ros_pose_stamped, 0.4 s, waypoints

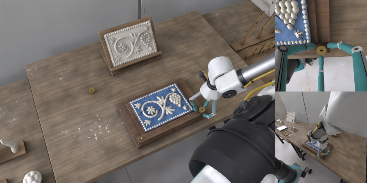R 229 -466 58, 0 0 -100, -77 -63 0, 38, tips 0 -25 199, 22 13 200, -22 13 199. Base. Camera 51 97 997, 40 -37 -84, -68 -73 0
pose: {position: {x: 0.2292, y: -0.4664, z: 0.0576}, orientation: {x: 0.904, y: -0.428, z: 0.000, w: 0.000}}
gripper: {position: 0.0376}
thumb: {thumb_x: 0.0000, thumb_y: -0.0252, thumb_z: 0.1994}
index: {index_x: 0.0220, index_y: 0.0127, index_z: 0.1999}
middle: {middle_x: -0.0216, middle_y: 0.0127, middle_z: 0.1992}
base: {forward: 0.0000, left: 0.0000, turn_left: 0.000}

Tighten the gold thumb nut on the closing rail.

pose: {position: {x: 0.2300, y: -0.4680, z: 0.0585}, orientation: {x: 0.905, y: -0.425, z: -0.001, w: 0.000}}
gripper: {position: 0.0317}
thumb: {thumb_x: 0.0000, thumb_y: -0.0212, thumb_z: 0.1994}
index: {index_x: 0.0180, index_y: 0.0102, index_z: 0.1989}
middle: {middle_x: -0.0186, middle_y: 0.0112, middle_z: 0.1992}
base: {forward: 0.0000, left: 0.0001, turn_left: 0.000}
